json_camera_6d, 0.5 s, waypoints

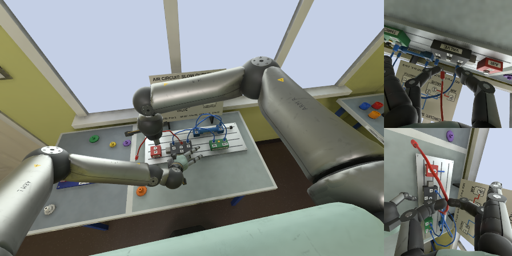R -170 17 682, -20 14 97, -33 -94 7, 0, tips 0 -11 130, 23 87 141, 0 7 132, -23 82 143. L -59 147 802, 4 -17 99, -96 27 9, 29, tips 0 24 145, 23 -102 129, 0 -22 147, -23 -102 129. Base. Camera 839, 0 -62 -79
{"right": {"position": [-0.170, 0.017, 0.682], "rotation": [-0.922, 0.305, -0.237, -0.329, -0.942, 0.067], "gripper": 0.000, "thumb": [0.000, -0.011, 0.130], "index": [0.023, 0.087, 0.141], "middle": [0.000, 0.007, 0.132], "ring": [-0.023, 0.082, 0.143]}, "left": {"position": [-0.059, 0.147, 0.802], "rotation": [0.281, 0.948, 0.147, -0.959, 0.270, 0.088], "gripper": 0.029, "thumb": [0.000, 0.024, 0.145], "index": [0.023, -0.102, 0.129], "middle": [0.000, -0.022, 0.147], "ring": [-0.023, -0.102, 0.129]}, "base": [0.000, 0.000, 0.000]}

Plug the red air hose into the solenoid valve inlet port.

{"right": {"position": [-0.182, 0.019, 0.686], "rotation": [-0.922, 0.305, -0.238, -0.329, -0.942, 0.066], "gripper": 0.000, "thumb": [0.000, -0.007, 0.127], "index": [0.023, 0.092, 0.139], "middle": [0.000, 0.000, 0.127], "ring": [-0.023, 0.082, 0.143]}, "left": {"position": [-0.059, 0.126, 0.819], "rotation": [0.305, 0.941, 0.149, -0.951, 0.293, 0.095], "gripper": 0.029, "thumb": [0.000, 0.024, 0.144], "index": [0.023, -0.102, 0.128], "middle": [0.000, -0.022, 0.146], "ring": [-0.023, -0.102, 0.129]}, "base": [0.000, 0.000, 0.000]}
